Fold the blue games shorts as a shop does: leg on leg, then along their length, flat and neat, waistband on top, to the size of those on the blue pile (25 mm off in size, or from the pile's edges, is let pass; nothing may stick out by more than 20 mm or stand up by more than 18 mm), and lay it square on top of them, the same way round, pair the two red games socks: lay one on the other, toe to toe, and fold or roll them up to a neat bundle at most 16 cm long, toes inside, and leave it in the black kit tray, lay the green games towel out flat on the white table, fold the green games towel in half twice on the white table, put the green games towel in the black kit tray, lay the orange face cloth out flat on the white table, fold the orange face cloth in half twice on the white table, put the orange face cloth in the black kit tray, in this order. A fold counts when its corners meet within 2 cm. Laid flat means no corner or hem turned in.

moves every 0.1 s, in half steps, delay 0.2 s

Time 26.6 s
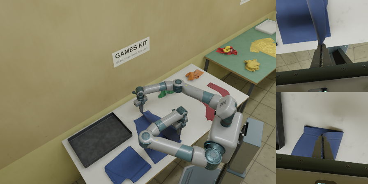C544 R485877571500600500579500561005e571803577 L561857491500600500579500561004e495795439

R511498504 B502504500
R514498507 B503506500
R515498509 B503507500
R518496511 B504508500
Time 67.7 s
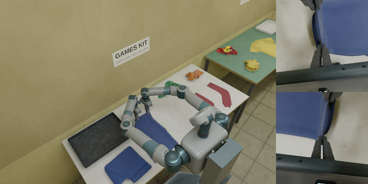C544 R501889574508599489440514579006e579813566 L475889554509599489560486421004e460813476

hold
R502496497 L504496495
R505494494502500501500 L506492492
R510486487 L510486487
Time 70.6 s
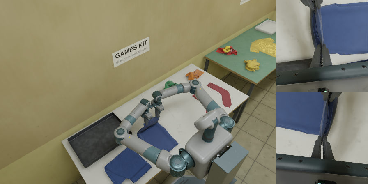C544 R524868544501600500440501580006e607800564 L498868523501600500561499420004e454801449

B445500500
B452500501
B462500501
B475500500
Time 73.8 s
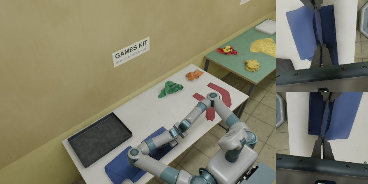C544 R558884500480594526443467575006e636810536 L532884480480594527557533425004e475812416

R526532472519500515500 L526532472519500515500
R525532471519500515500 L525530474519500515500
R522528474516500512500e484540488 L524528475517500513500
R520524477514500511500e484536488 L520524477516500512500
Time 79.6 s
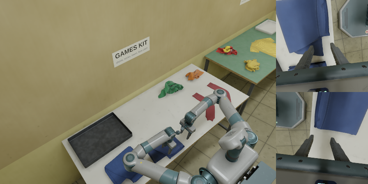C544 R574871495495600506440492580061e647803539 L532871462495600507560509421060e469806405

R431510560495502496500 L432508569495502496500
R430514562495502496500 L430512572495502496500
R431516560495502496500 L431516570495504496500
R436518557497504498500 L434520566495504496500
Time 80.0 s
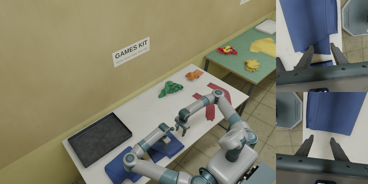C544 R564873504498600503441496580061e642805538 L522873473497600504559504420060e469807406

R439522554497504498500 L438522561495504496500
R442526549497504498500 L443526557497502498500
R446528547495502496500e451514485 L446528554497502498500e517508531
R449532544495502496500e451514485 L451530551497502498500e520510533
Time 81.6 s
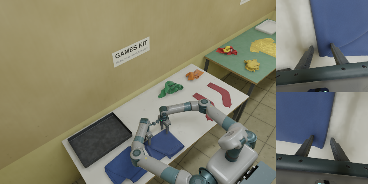C544 R538901528505600493444509582060e618820529 L496901499506600493556491418060e480821420

hold
R501506498498500499474 L501504498498500499474
hold
R501504498498500499500 L501502498498500499500
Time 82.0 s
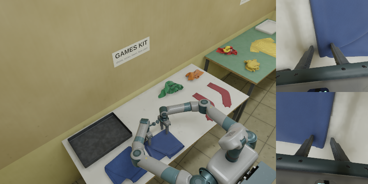C544 R538901528506600493444509582061e618821528 L496901499506600493556491418060e480822421

hold
hold
hold
hold
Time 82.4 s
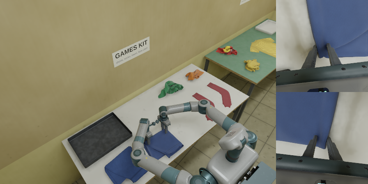C544 R538901527507599491444511582035e617821528 L497901499507599492556490418035e481822421

hold
R502504501502500501490 L500502500499500502490
R502504501502500501490 L500502500499500502490
R502504501502500501490 L500502500502500501490
R503504500502500501490 L500502497502500501490
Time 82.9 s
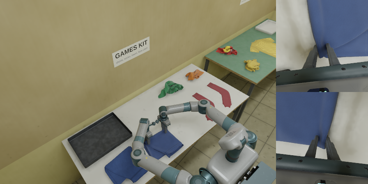C544 R538901527507599491444511582027e617821528 L497901499507599491556489418026e481822422

R503504500502500501490 L500502497502500501490
R504508498500500500490 L500504497500500500491
R504508498500500500491 L501504496500500500492
R504510498500500500493 L501506496500500500493
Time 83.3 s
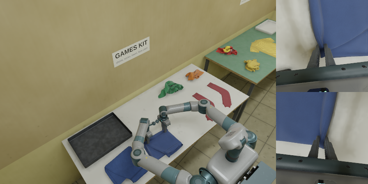C544 R537900528506599492444510582015e617820528 L497901500506600492556490418014e480821421

R502510497500500500493 L501506496500500500494
R502510497500500500493 L501506496497500500494
hold
hold
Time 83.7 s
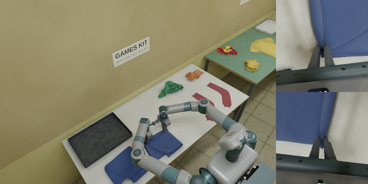C544 R538900528507599492444510582014e617820528 L497901500506600493556490417012e480821421

L498506496500500500500
hold
hold
hold
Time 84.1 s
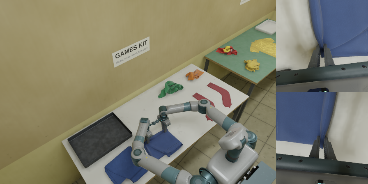C544 R538900528507599492444510582014e617820528 L497901500506599492556490418012e481821421

L501506496
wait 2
R505506496 L500504493
R506502495 L502498491
R509492492497500500500e503496502 L506488489498500499500
R511482486e506488505 L508478486497500498500
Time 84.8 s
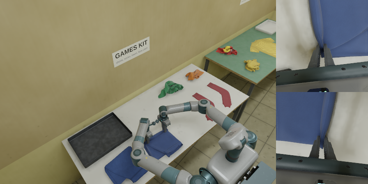C544 R538900528507599492444510582013e617820528 L497900500506600492556490418012e480821421

R513470483497500498500 L512466481
R517460481497500498500 L513456480496500499500e494474501
R519452479497500498500 L517448478496500499500
R519450479497500498500 L517448478
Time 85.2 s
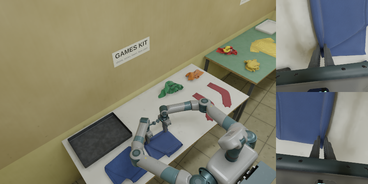C544 R539897526507599491444512582012e619818529 L498897498507599491556489418012e479820420

R519448479 L517448478497500498500
R516446479 L517446478
R517446478 L517446478
R518446476 L518444476
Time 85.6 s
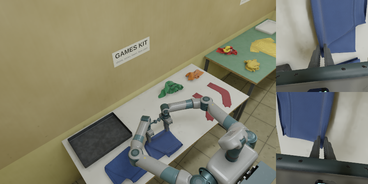C544 R542887522508599490444513582012e622813531 L501887494508599489556487418012e477814418

R520444477 L518444476
R520444477 L518444476
R520444477e506470505 L518442476
R520444477e506464505 L520442477
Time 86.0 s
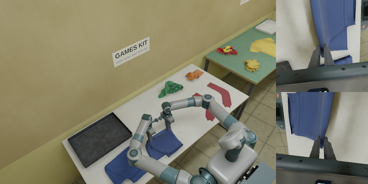C544 R545878518508599490444513582012e624809533 L503878490508599489556487418012e475810415

R520440477e509466504 L519442475e493470492
R521440476e509470504 L519440475e493468490
R521438476 L521438476
R522438474 L522438474
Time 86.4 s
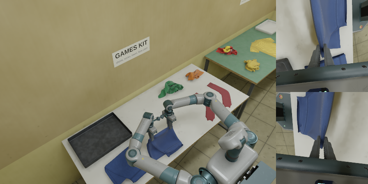C544 R547870515508599490444513582012e626804533 L506870487508599489556487418012e473806413

R522438474 L521438473
R522436474 L521438473
R523436473 L521436473
R523434473 L523434473
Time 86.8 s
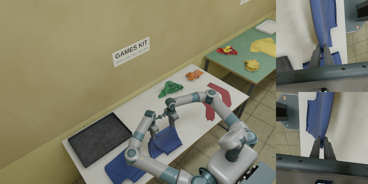C544 R551860511508599489444513582012e628799534 L509860483508599489556487418012e472800411

R523434473 L523432473
R523434473 L525434471e501458496
R522436474e506462499 L523438473e502448491
R521442476 L519444475e501440488
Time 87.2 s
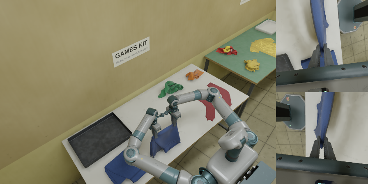C544 R554849507508599489444513582012e630794535 L513849478508599489556487418012e471795410

R517454481 L516456479
R513470487 L511468486
R508484493
hold
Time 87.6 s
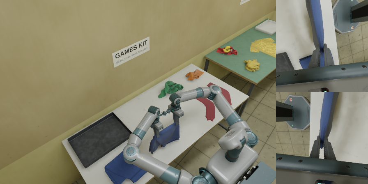C544 R557840503508599490444513582012e632787535 L516840475508599489556487418012e471786408

R502496497
hold
hold
hold
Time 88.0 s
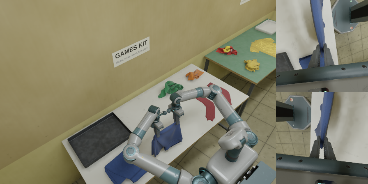C544 R558839503508599489444514582012e632786534 L516839474509599489556486418012e471784407

hold
hold
hold
hold
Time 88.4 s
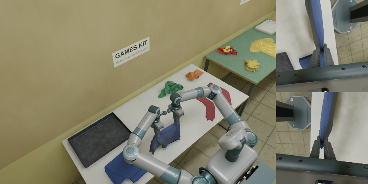C544 R558839502508599489444514582012e632786534 L516839474508599489556486418012e471784407

hold
hold
hold
hold
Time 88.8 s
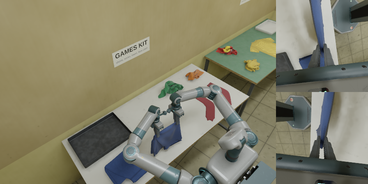C544 R558839502508599489444514582012e632786534 L516839474508599489556486418012e471784407

hold
hold
hold
hold
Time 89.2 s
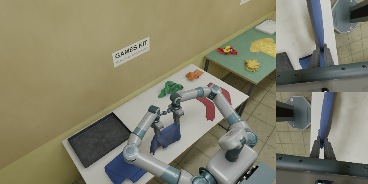C544 R558839502508599489444514582012e632786534 L516839474508599489556486418012e471784407

hold
hold
hold
hold
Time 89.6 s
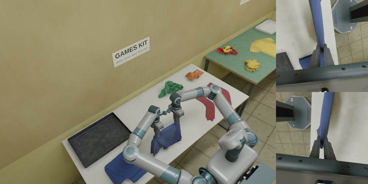C544 R558839502508599489444514582012e632786534 L516839474508599489556486418012e471784407

hold
hold
hold
hold
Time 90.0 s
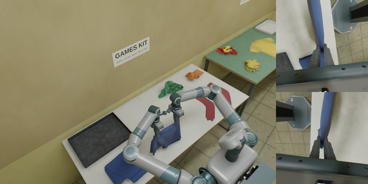C544 R558839502508599489444514582012e632786534 L516839474508599489556486418012e471784407

hold
hold
hold
hold
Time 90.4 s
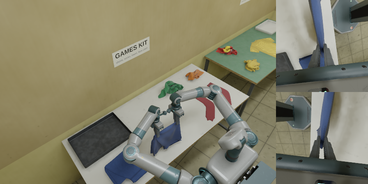C544 R558839502508599489444514582012e632786534 L516839474508599489556486418012e471784407

hold
hold
hold
hold
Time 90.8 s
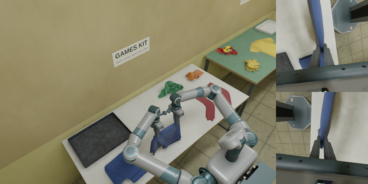C544 R558839502508599489444514582012e632786534 L516839474508599489556486418012e471784407

hold
hold
hold
hold
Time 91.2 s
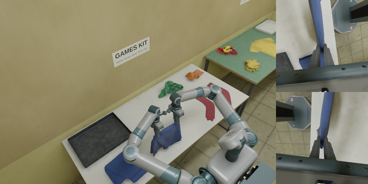C544 R558839502508599489444514582012e632786534 L516839474508599489556486418012e471784407

hold
hold
R506496495 L506496492
R513496487 L511496486
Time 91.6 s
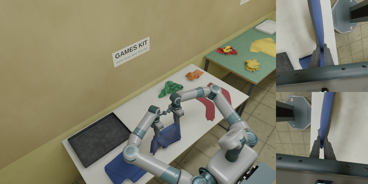C544 R558839502508599489444514582012e632786534 L516839474508599489556486418012e471784407

R521496473498502499500 L521496473
R530496460 L530496460
R539496449 L540496448498500499500
R547496443498500499500 L546494440
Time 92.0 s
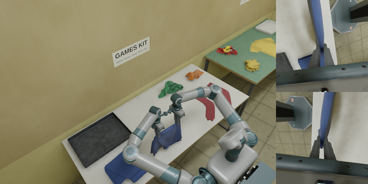C544 R560839500508599489444514582012e633786535 L518839472508599489556486418012e471784406

R550494438 L549494437497500498500e493492482
R551494436497500498500 L550494435
R550494435 L550496435497500498500
R550496435497500498500 L550496435
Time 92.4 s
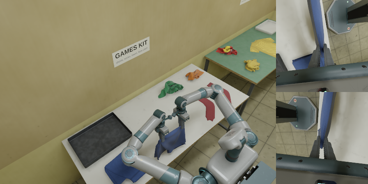C544 R568838489508599489445514582012e636786535 L527838461509599489556486418012e469783402

R551496436e506492499 L550494435497500498500
R551496436497500498500e506490499 L550494435
R549494439e504486498 L546494440
R543494447 L541496446497500498500
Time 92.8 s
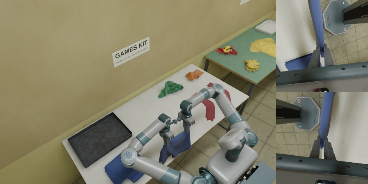C544 R575838480509599488445515582012e637785536 L534838451509599488556485418012e468782400

R532496459 L532496459
R522498471 L522498471
L512498484
R508498493498500499500
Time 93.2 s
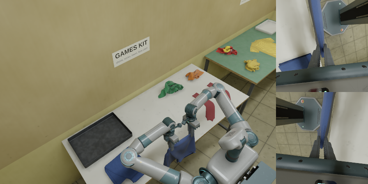C544 R581838471509599487445516582012e638783535 L540838443510599487555483418012e468781399

hold
hold
hold
hold
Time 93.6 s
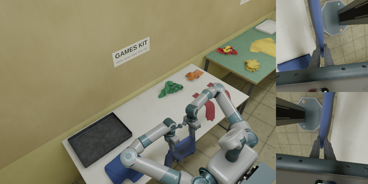C544 R582838470510599486445517582012e638782535 L541838442511598486555483419012e468781399

hold
B502506502
B506516505
B510527508
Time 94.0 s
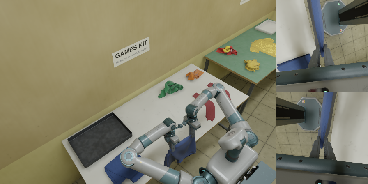C544 R582838470510599486445517582012e638783535 L541838442511599486555483419012e468781399

B513537512
R492498494 L492500494 B516545515
B518552517
B520557518
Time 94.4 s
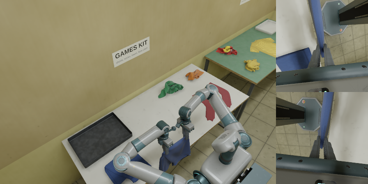C544 R566838465510598486442517580012e623783532 L526838435511599487558483420012e457781391

B521560519
B521561520
B521560520
B520556518
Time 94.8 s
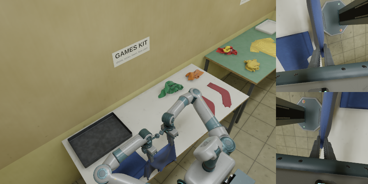C544 R536838453511599487438517577012e590783524 L497838421512599487562483424012e432781374

B518550517
B515543514
B512535511
B509525508
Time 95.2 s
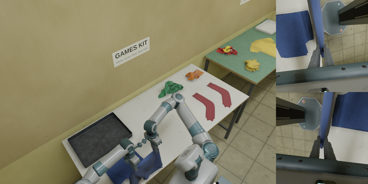C544 R505838438512598488434517573012e551782511 L468838404513598488567483428012e403781351

B505513505
hold
hold
hold
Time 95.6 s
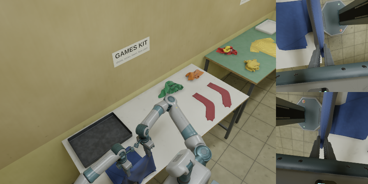C544 R497838434513598488433517572012e542782508 L461838399513598489568483429012e397781346

hold
hold
hold
hold
